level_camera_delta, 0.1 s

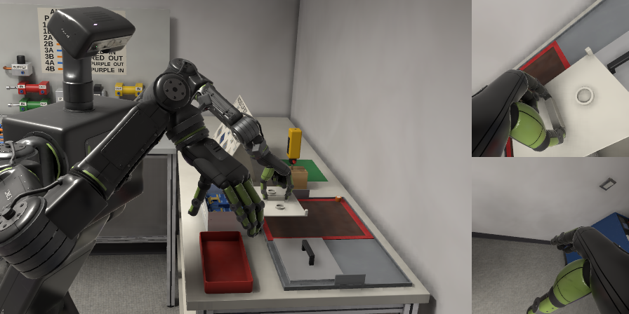R -1 391 818, 0 100 0, 91 0 -41, 96, tips 15 -12 123, 21 106 124, 4 106 125, -13 107 122, -28 104 102. L 148 624 1470, -2 100 -1, -99 -2 -15, 30, tips 15 -17 124, 15 -79 125, 6 -45 63, -10 -43 56, -22 -42 50. Base. Camera 754, 2 33 94, 100 -5 0

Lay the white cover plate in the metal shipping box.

R500500500500500500500t500500500 L440491536499501502485t501483497i502518497m500500500r500500500l500500500 B500500500
